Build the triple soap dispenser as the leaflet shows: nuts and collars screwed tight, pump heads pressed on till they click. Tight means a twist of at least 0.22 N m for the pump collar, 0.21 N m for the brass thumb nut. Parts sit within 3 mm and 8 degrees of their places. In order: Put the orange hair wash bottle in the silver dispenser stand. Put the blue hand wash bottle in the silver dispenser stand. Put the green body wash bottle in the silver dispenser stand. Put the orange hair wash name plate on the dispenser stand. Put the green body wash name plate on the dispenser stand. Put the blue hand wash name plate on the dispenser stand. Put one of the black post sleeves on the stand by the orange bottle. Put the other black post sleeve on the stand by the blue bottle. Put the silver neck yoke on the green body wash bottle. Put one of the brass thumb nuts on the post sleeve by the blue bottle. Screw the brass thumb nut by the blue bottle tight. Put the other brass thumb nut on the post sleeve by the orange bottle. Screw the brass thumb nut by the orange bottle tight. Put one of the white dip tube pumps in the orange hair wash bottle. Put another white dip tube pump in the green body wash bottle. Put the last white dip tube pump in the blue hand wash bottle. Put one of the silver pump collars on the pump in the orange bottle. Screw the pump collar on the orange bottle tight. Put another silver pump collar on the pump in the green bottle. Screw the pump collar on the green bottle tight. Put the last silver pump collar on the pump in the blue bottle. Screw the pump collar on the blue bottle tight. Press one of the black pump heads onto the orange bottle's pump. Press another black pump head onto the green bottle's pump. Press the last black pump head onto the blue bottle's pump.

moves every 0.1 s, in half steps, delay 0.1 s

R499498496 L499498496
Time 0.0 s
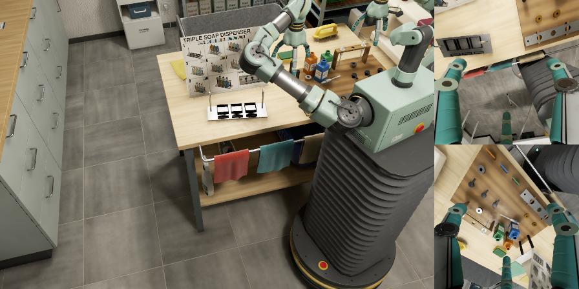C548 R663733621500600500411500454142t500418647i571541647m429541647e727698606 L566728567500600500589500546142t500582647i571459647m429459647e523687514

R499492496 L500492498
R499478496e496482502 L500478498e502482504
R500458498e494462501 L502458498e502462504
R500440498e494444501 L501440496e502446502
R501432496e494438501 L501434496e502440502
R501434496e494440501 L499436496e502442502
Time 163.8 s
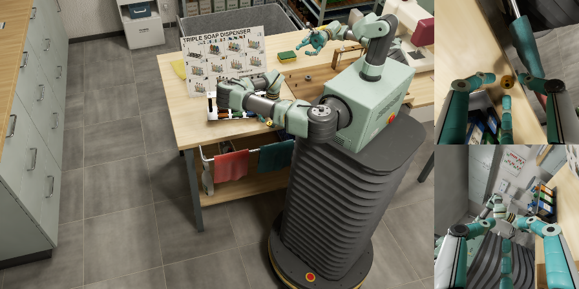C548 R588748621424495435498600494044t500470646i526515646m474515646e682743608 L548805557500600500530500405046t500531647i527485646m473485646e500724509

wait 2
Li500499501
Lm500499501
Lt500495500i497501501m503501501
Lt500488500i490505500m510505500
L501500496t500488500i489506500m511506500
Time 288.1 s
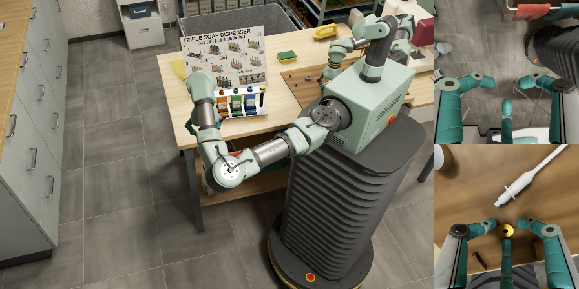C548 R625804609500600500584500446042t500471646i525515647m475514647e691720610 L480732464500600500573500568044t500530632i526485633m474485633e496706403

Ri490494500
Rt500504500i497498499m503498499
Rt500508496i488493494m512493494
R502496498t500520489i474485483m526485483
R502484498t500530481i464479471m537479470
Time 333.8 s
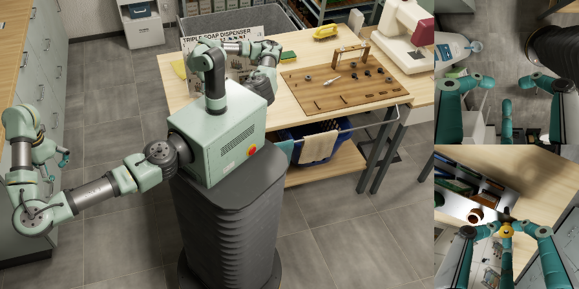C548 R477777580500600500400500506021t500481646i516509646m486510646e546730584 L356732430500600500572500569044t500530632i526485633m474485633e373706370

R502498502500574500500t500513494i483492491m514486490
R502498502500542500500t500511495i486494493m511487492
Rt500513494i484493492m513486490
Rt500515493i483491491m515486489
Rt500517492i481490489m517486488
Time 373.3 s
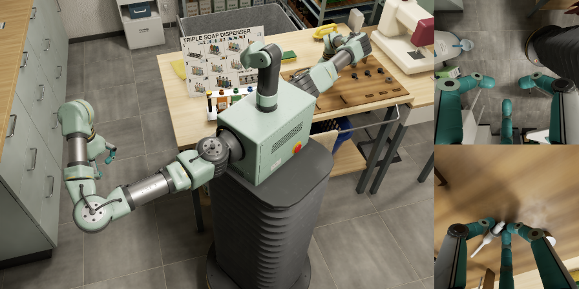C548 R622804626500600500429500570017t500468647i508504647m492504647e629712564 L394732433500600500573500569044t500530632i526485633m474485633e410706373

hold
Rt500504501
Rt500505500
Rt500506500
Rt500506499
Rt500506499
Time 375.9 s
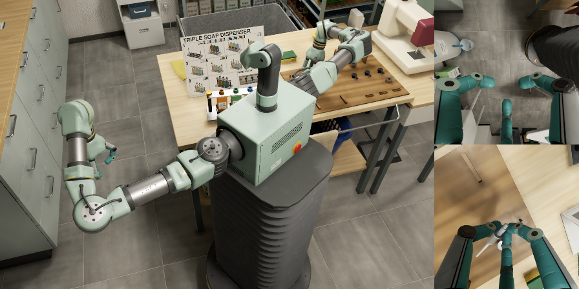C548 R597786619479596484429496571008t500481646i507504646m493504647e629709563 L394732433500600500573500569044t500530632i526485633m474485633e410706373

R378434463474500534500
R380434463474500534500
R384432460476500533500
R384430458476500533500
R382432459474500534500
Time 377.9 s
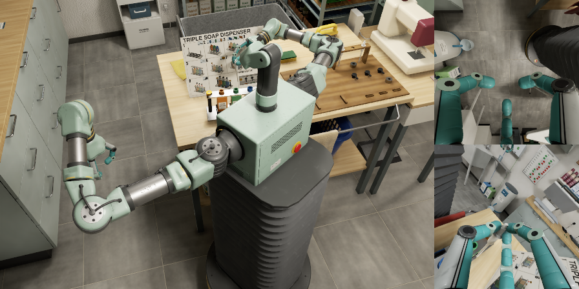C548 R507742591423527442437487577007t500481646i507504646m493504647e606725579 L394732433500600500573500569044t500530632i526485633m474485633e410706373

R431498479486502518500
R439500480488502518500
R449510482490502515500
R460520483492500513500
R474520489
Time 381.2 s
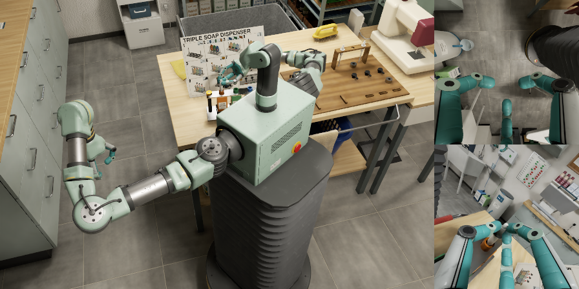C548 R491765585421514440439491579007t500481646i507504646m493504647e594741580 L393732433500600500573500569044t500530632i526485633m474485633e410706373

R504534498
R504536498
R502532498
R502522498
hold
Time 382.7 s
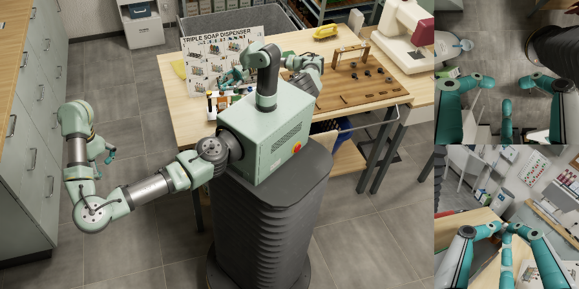C548 R491773585421514440439491579008t500481646i507504647m493504647e592745579 L393732433500600500573500569044t500530632i526485633m474485633e410706373

Rt500503499
Rt500505498i499500500
Rt500496499i503502500m497501500
Rt500496499
Rm497501500
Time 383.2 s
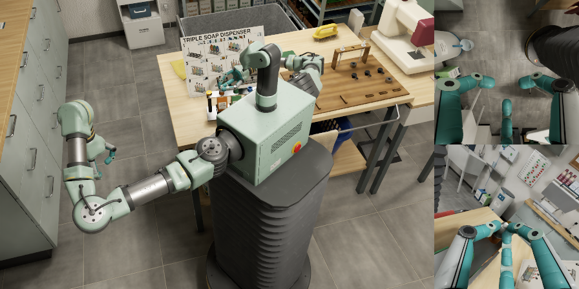C548 R492773585421514440439491579009t500480647i508505647m493504647e593745579 L393732433500600500573500569044t500530632i526485633m474485633e410706373

Rt500495500i502501500m497501500
Rt500494501i502501500m497501500
Rt500493501m497501500
Rm497502500
Rm496502501
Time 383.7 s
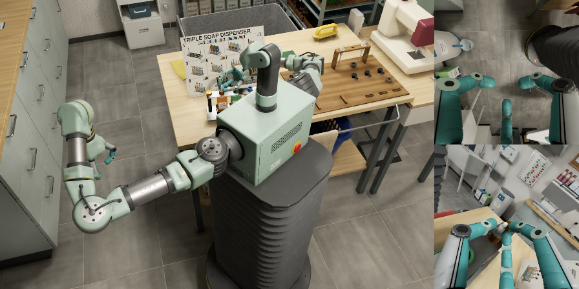C548 R492773585421514440439491579019t500471647i511507647m491505646e593745579 L393732433500600500573500569044t500530632i526485633m474485633e410706373

Rm495502502
hold
Rm498500501
Rm501499500
Rm502499500
hold
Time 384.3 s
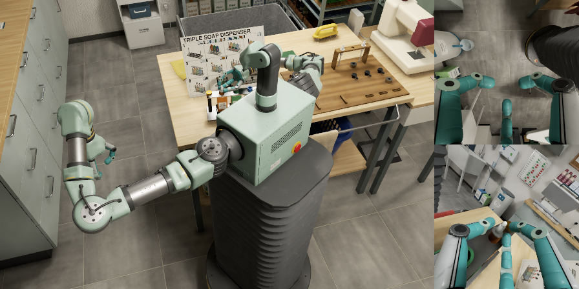C548 R492773585421514440439491579025t500468648i512507647m486508647e593745579 L393732433500600500573500569044t500530632i526485633m474485633e410706373

Rm503499499
Rm503498498
Rm504498498
R504496499m503497498
R513488506m501499500
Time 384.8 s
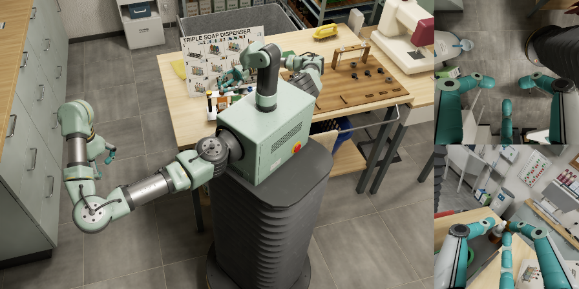C548 R492773585421514440439491579022t500468648i512507647m490506646e593745579 L393732433500600500573500569044t500530632i526485633m474485633e410706373

R524480515m498500501
R533472522m497502502
R535470524t500501499m498501501
R526476517
R515484510m499501500
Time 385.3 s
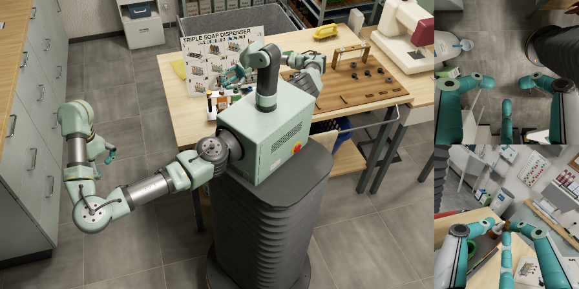C548 R496770588421514440439491579022t500469647i512507647m489506647e595742579 L393732433500600500573500569044t500530632i526485633m474485633e410706373

hold
hold
hold
hold
B497495500
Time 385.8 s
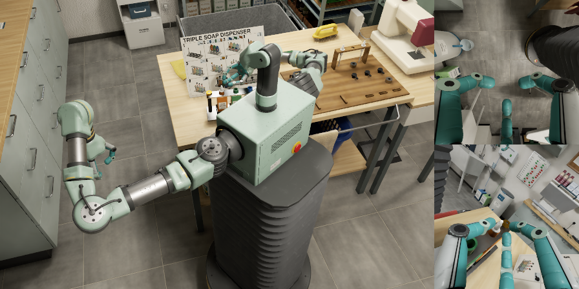C548 R497768589421514440439491579023t500470647i512507647m488507647e595741579 L393732433500600500573500569044t500530632i526485633m474485633e410706373

B492486500
B485475500
B480466500
R516498502 B475457500
B471451500
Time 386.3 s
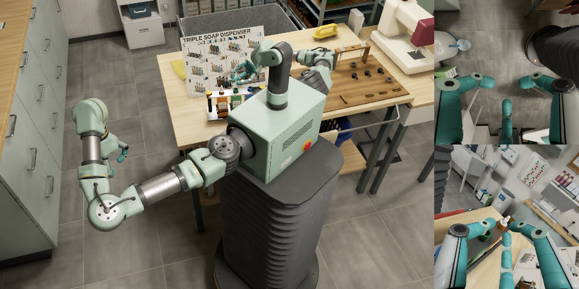C548 R510768592421514440439491579023t500470647i512507647m488507647e607741582 L406732435500600500573500569044t500530632i526485633m474485633e421706375

B468446500
B467444500
B466443500
B467444500
B469447500
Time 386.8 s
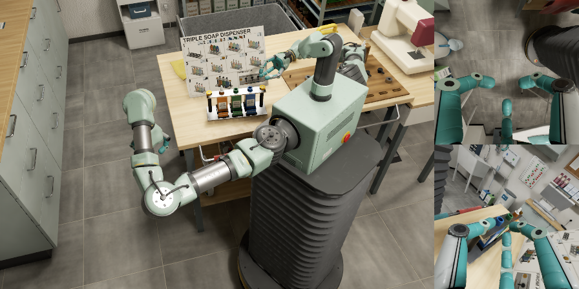C548 R544768600421514440439491579023t500470647i512507647m488507647e639741589 L440732443500600500573500569044t500530632i526485633m474485633e453706382

B472452500
B475458500
B480466500
B486476500
B492486500
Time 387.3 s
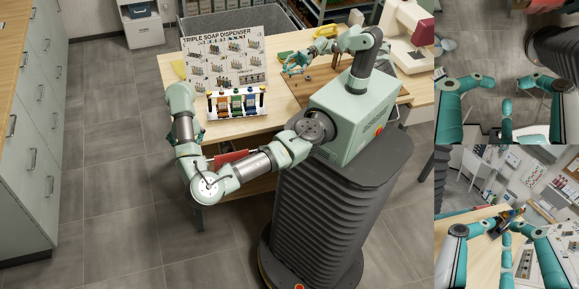C548 R570768606421514440439491579023t500470647i512507647m488507647e666741596 L467731450500600500573500569044t500530632i526485633m474485633e480706389

hold
hold
hold
hold
hold
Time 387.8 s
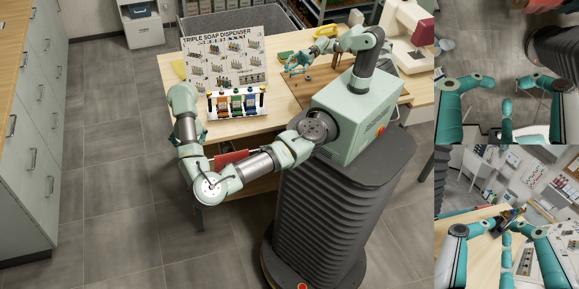C548 R571768606421514440439491579023t500470647i512507647m488507647e670741597 L467733450500600500573500569044t500530632i526485633m474485633e485706390

R508498499500500502500
R504498499
hold
hold
hold
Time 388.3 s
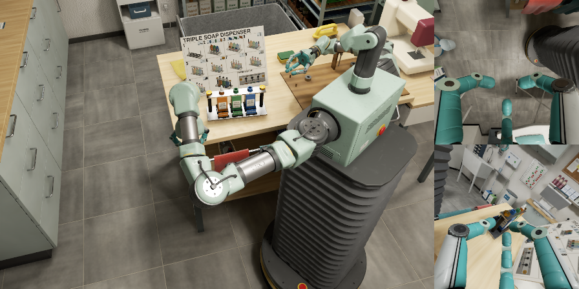C548 R572768607421514440439491579023t500470647i512507647m488507647e670741597 L468732450500600500573500569044t500530632i526485633m474485633e485706390

hold
hold
hold
R524494513509500493500t500507500i509505500m491505500
R548490530518500484500
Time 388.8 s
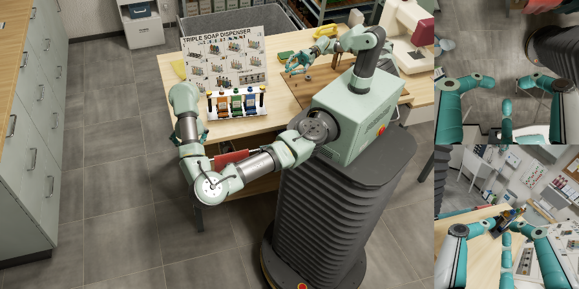C548 R572768607421514440439491579023t500470647i512507647m488507647e670741597 L468732450500600500573500569044t500530632i526485633m474485633e485706390

R575486551529498472500
R593486565538498465500
R604484575543496458500
R611482583547496456500
R614484584547494454500
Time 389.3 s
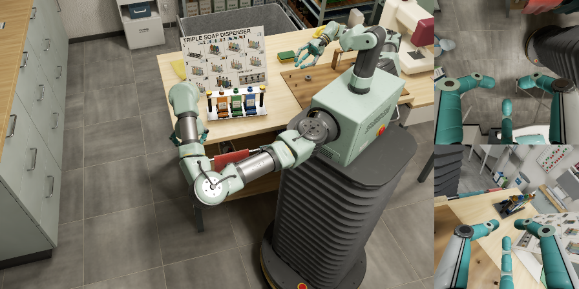C548 R587767618427542445435486575032t500476647i521512647m479512647e675731597 L468732450500600500573500569044t500530632i526485633m474485633e485706390

R614486584547494454500
R614488584547492454500
R614488584546492452500
R614488586544490452500
R614490586544490452500
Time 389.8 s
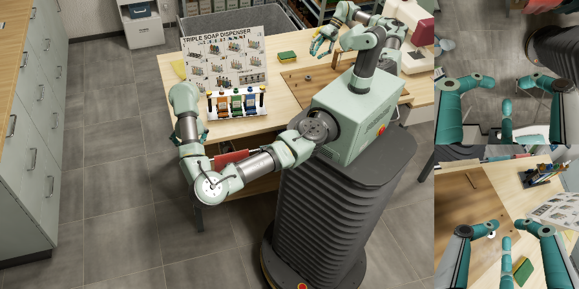C548 R610766635448576461428485567032t500476647i521512647m479512647e678720598 L468732450500600500573500569044t500530632i526485633m474485633e485706390

R616490586544490450500
R618488584544490450500
R616488584542490450500
R611490581538488453500
R593494567533490457500
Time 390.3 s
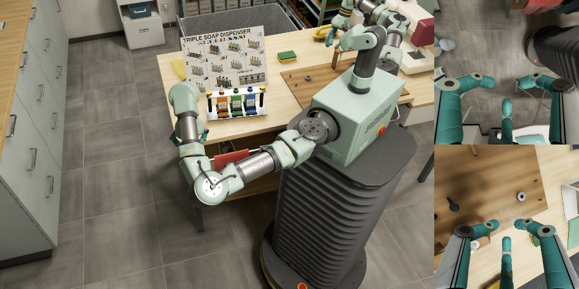C548 R633765653478596484420492559032t500476647i521512647m479512647e678713599 L468732450500600500573500569044t500530632i526485633m474485633e485706390

R575498551526492466500
R555508535519494475500
R540516525514494482500
R524514515509496489500
R513508508505498493500
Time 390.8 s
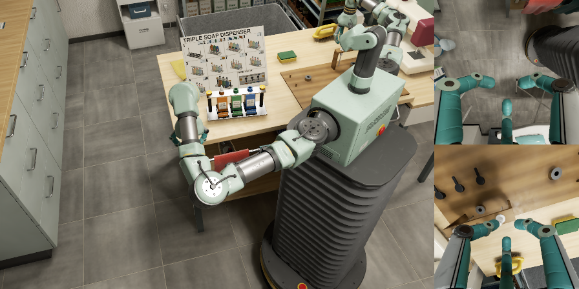C548 R647767663498600498416499554032t500476647i521512647m479512647e677711599 L468732450500600500573500569044t500530632i526485633m474485633e485706390

R504502501
hold
hold
hold
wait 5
R507512493
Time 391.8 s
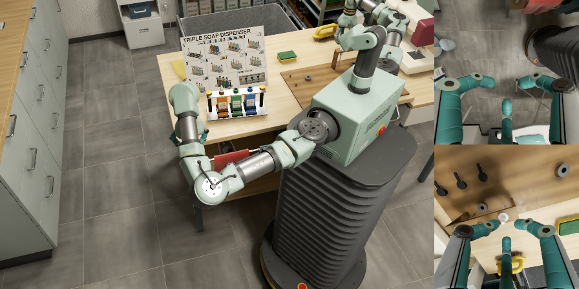C548 R648768664500600500416500554032t500476647i521512647m479512647e677712599 L468732450500600500573500569044t500530632i526485633m474485633e485706390

R511528489
R513542488
R509544491
R505532493
hold
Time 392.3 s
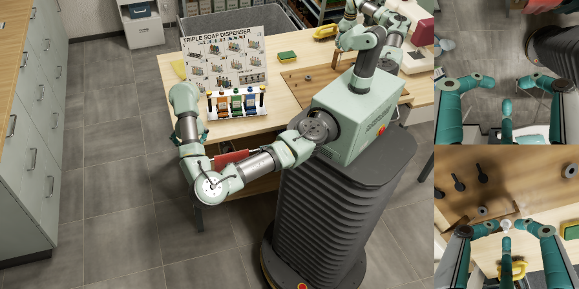C548 R649774662500600500416500554032t500476647i521512647m479512647e679714598 L468732450500600500573500569044t500530632i526485633m474485633e485706390

hold
hold
hold
Rt500504500i496498500m504498500
Rt500505500i495497500m505497500
Rt500505500
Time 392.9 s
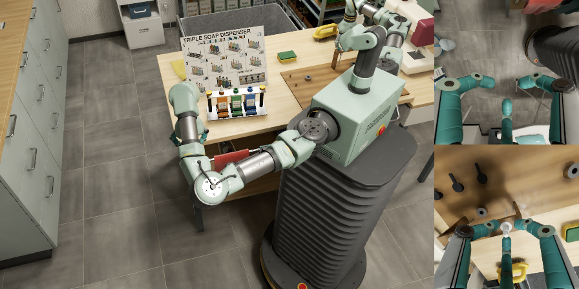C548 R649776662500600500416500554028t500478647i519511647m481511647e679715598 L468732450500600500573500569044t500530632i526485633m474485633e485706390

Rt500505500i495497500m505497500
R500498498t500505500i495497500m505497500
Rt500505500i495497500m505497500
Rt500505500i495497500m505497500
R502494498t500505500i495497499m505497499
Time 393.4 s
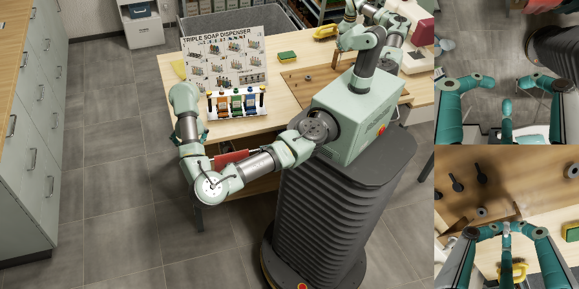C548 R649776662500600500416500554012t500486647i512507647m488507647e679715598 L468732450500600500573500569044t500530632i526485633m474485633e485706390

R502470498t500503500i495497499m503498499
R502440498t500502499i498499499
R501408496t500507496i491494494m510494494
R501386492t500513492i483490489m518490489
R499374490t500517490i479488485m522487485
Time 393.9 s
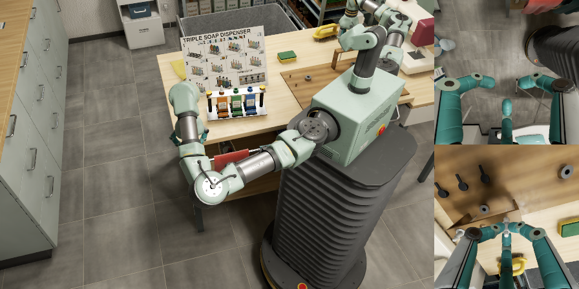C548 R649767662500600500416500554007t500488647i510505647m490506647e679712598 L468732450500600500573500569044t500530632i526485633m474485633e485706390

R497370490t500513493i483490489m518490489
R489376489500498500500t500514492i481489487m519488487
R476386485500494500500t500515492i480489487m520488486
R443416467500484500500
R410448445500474500500
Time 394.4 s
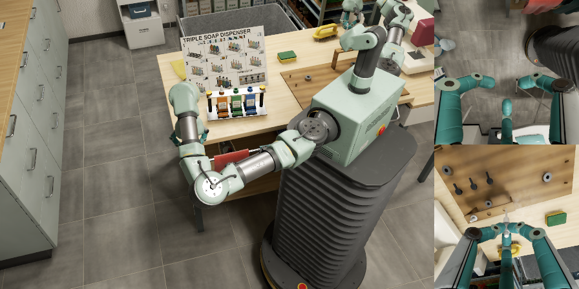C548 R647743660500600500415500552006t500489646i509505646m490506647e677703599 L468732450500600500573500569044t500530632i526485633m474485633e485706390

R386474430500466498500
R373488423500462500500
R371492424498460500500
R370496426498460500500e454492516
R370498426498460500500
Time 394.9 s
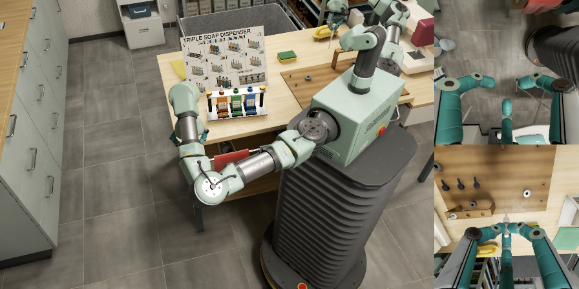C548 R625739648500600501405500531006t500489646i509505646m490506647e674701600 L468732450500600500573500569044t500530632i526485633m474485633e485706390

R368500426500460500500
R370500426500460500500
R369498424500460502500
R371496422498460502500
R371496420498460502500
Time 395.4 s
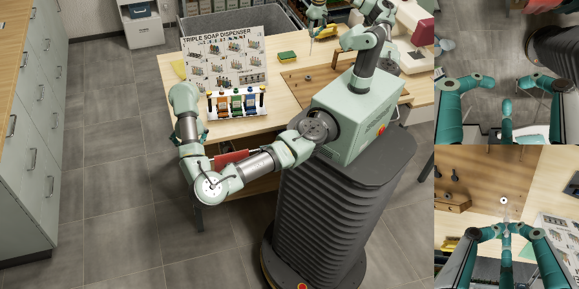C548 R598739634500600501400500505006t500489646i509505646m490506647e661700604 L468732450500600500573500569044t500530632i526485633m474485633e485706390

R371496420498460500500
R371496420500460500500
R371500422500460500500
R369504422500460502500
R369504424500460502500
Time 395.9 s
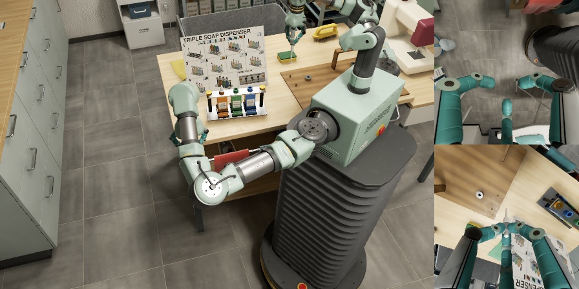C548 R573739618501600500403501478006t500489646i509505646m490506647e642698607 L468732450500600500573500569044t500530632i526485633m474485633e485706390

R367502424500460502500
R370500426500460500500
R370498426500458500500
R370496428500460500500
R370496428500460502500
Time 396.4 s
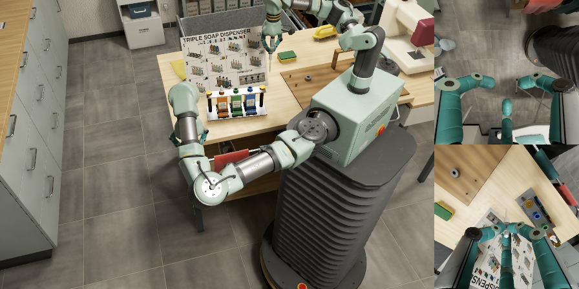C548 R546740604501600500412501452006t500489646i509505646m490506647e617697604 L468732450500600500573500569044t500530632i526485633m474485633e485706390

R372498426500460502500
R373502423500460502500
R375504423500460502500
R382508426500462502500
R404516440500470502500
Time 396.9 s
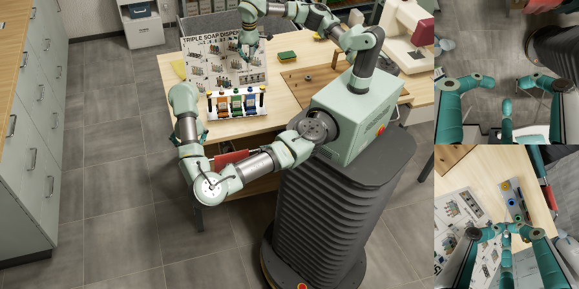C548 R520740590501600500429501430006t500489646i509505646m490506647e592695593 L468732450500600500573500569044t500530632i526485633m474485633e485706390

R430524455500478502500
R460520473
hold
hold
hold
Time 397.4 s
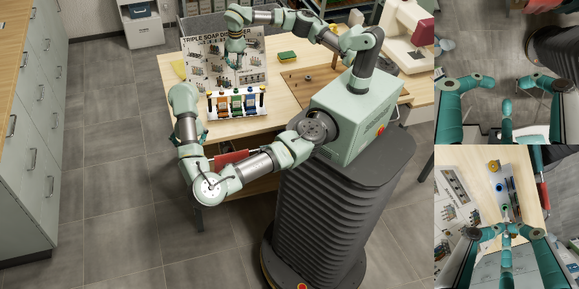C548 R508744583500600500438500422006t500489646i509505646m490506647e579696583 L468732450500600500573500569044t500530632i526485633m474485633e485706390

hold
hold
hold
hold
R506498501
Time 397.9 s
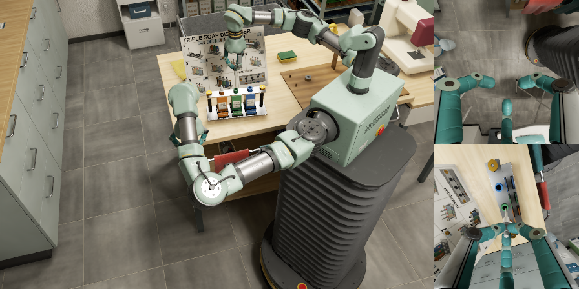C548 R508744582500600500438500422006t500489646i509505646m490506647e578696583 L468732450500600500573500569044t500530632i526485633m474485633e485706390

R508498503
hold
hold
hold
hold
R502510502
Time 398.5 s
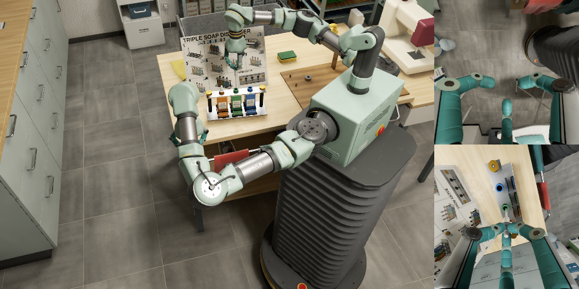C548 R508744583500600500438500422006t500489646i509505646m490506647e579696584 L468732450500600500573500569044t500530632i526485633m474485633e485706390

R502522504500500502500
R503536506
R504544503
R504554503
R504562501
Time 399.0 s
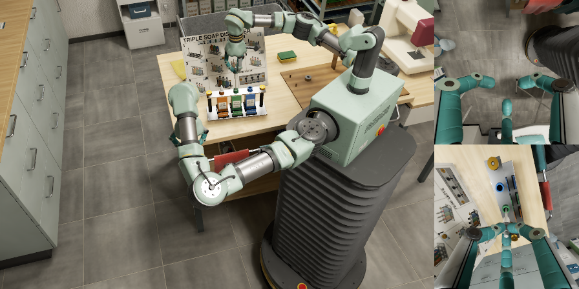C548 R508750584499600500438500422006t500489646i509505646m490506647e579699585 L468732450500600500573500569044t500530632i526485633m474485633e485706390

R504564501
R504560501
R504542501
hold
hold
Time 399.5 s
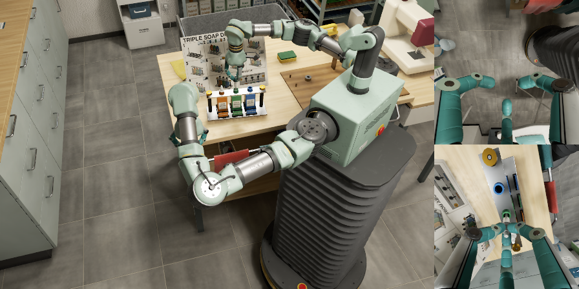C548 R508761584499600500438500422006t500489646i509505646m490506647e580707586 L468732450500600500573500569044t500530632i526485633m474485633e485706390

hold
hold
hold
R504508499e491516495
R504518498
R504526498
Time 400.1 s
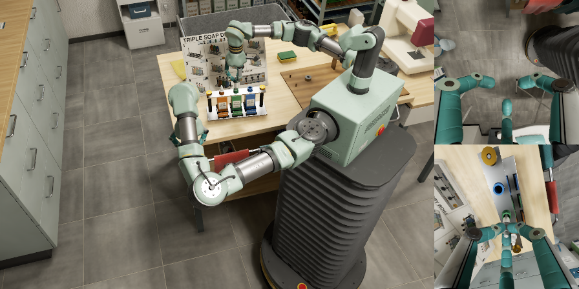C548 R508762584499600500438500422006t500489646i509505646m490506647e580708586 L468732450500600500573500569044t500530632i526485633m474485633e485706390

R502528498
R502532500
R502534500
R504534498
R504532498
